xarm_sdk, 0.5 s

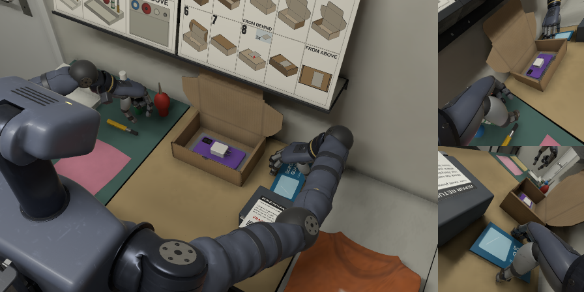R 628 -223 16, 0 -1 -100, -7 100 -1, 94, tips 15 -7 124, 21 101 125, 4 102 125, -13 102 122, -27 97 106. L 539 222 127, 0 -14 -99, -87 50 -6, 16, tips 15 -25 124, 15 -68 125, 7 -43 74, -10 -40 66, -21 -39 60. Base. Camera -189 -482 1135, 56 34 -76, 50 -87 -2
right.set_servo_cartesian([628.5, -222.7, 15.6, -179.7, 0.0, -175.7])
right.set_gripper_position(833)
right.move_thumb(14.8, -7.5, 124.1)
right.move_index(20.6, 101.4, 125.3)
right.move_middle(3.9, 101.8, 125.1)
right.move_ring(-12.7, 102.1, 121.8)
right.move_little(-27.2, 97.5, 105.8)
left.set_servo_cartesian([538.6, 221.5, 126.8, -176.3, -6.9, -120.3])
left.set_gripper_position(138)
left.move_thumb(14.9, -25.0, 124.2)
left.move_index(15.4, -68.0, 125.5)
left.move_middle(6.6, -43.3, 74.0)
left.move_ring(-9.9, -40.3, 66.3)
left.move_little(-21.1, -39.3, 59.6)
base.move(0.0, 0.0, 0.0)

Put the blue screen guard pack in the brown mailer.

right.set_servo_cartesian([628.3, -221.8, 13.9, -180.1, 0.2, -175.7])
right.set_gripper_position(830)
right.move_thumb(14.7, -7.2, 124.6)
right.move_index(20.7, 101.6, 125.4)
right.move_middle(3.9, 102.3, 125.2)
right.move_ring(-12.7, 102.5, 121.9)
right.move_little(-28.1, 101.3, 103.9)
left.set_servo_cartesian([538.6, 221.6, 126.8, -176.3, -6.9, -120.3])
left.set_gripper_position(139)
left.move_thumb(15.0, -24.8, 124.2)
left.move_index(15.3, -68.1, 125.5)
left.move_middle(6.5, -43.4, 73.5)
left.move_ring(-9.9, -40.2, 65.8)
left.move_little(-20.9, -39.3, 59.7)
